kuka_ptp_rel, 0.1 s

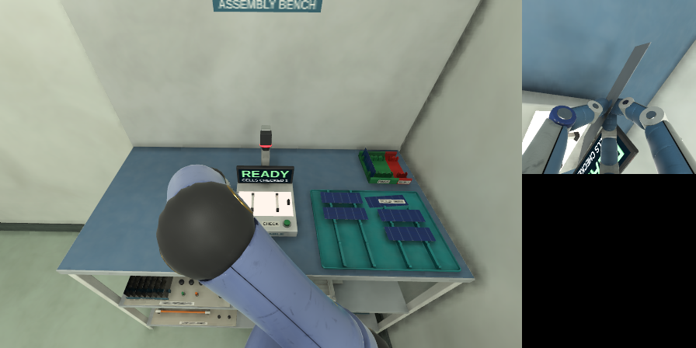R joints -73 37 -43 111 40 10 4, 540 303 118, 57 12 -81, 82 -1 58, 0, tips 0 -8 147, 6 4 147, -7 4 146. Torso joints 571. Base. Head 0 46. Camera 21 152 737, 70 0 -72, 0 -100 0

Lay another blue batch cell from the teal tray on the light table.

PTP_REL {A1 0.03, A2 -0.09, A3 0.03, A4 0.08, A5 0.00, A6 -0.06, A7 -0.05}
GRIP(0.2)
SET_base({forward -0.1, left -23.9, turn_left 0.01})
